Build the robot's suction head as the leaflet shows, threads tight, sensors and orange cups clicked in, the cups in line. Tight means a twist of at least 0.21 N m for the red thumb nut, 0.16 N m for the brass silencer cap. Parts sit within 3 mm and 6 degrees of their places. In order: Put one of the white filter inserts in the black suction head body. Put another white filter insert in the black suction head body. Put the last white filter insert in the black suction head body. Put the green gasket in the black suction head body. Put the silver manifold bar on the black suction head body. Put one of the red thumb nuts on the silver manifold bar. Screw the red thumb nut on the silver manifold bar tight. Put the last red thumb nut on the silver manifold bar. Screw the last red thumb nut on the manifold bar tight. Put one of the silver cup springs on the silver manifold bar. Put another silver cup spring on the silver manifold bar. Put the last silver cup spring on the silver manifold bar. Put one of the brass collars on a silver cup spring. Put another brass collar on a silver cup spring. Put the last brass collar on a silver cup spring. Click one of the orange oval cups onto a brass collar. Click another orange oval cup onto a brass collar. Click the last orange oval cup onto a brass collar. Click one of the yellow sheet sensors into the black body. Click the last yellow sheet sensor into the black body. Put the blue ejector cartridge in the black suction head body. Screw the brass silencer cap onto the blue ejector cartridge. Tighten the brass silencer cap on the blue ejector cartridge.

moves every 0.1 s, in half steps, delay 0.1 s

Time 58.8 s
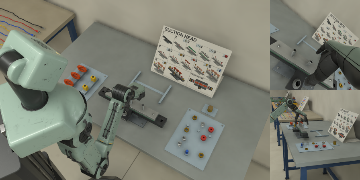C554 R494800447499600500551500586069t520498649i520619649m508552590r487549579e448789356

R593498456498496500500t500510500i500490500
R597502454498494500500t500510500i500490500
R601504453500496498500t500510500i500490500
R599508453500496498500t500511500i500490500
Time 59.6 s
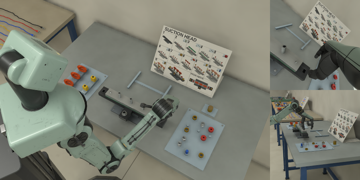C554 R535802428499600500545500589032t520522649i520594650m508552590r487549579e461787360

R597516454498496498500t500502500i500496500
R597518452498496500500i500496500
R597520452500496500500t500499500i499500500
R597520454500496498500t500508499i500492499m500500498r500500499
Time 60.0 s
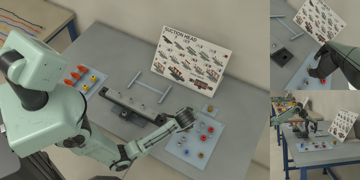C554 R557806418499600500541500591026t519525649i520588650m508552589r487549579e474784361

R590522458498496498500t500501500i500499500m500501500r500499500
R582522461498496498500t500503500i500497500
R567522467t500497500i500501500m500500501r500500501
R554520475500498498500t500498500m500500501
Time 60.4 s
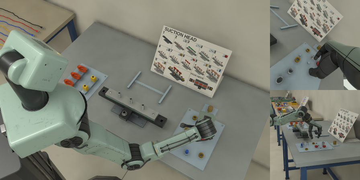C554 R576811409499600500538501592022t519528648i520586650m508553589r487548579e488779361

R539518481
R526514487
R513506496
hold
